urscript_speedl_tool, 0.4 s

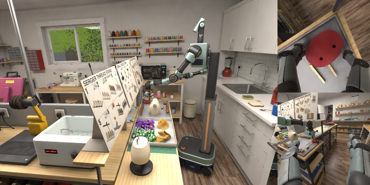R 473 431 2060, -93 0 -36, -36 0 93, 126, tips 0 -75 146, 12 74 147, -12 74 147. L 75 664 1767, -11 98 16, 66 -5 75, 88, tips 0 55 147, 12 -46 147, -12 -53 147. Base. Camera 692, -1 29 96, 100 4 0

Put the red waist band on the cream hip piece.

speedl(in_tool([0.000, 0.001, 0.000, 0.00, 0.00, 0.00]), a=5) # right
rq_move(0) # right
set_thumb([0.000, 0.000, 0.000]) # right
set_index([0.000, 0.000, 0.000]) # right
set_middle([0.000, 0.000, 0.000]) # right
speedl(in_tool([0.011, 0.003, -0.052, 0.00, 0.00, 0.00]), a=5) # left
rq_move(108) # left
set_thumb([0.000, 0.000, 0.000]) # left
set_index([0.000, -0.001, -0.001]) # left
set_middle([0.000, -0.002, -0.001]) # left
set_base([0.000, 0.000, 0.000])
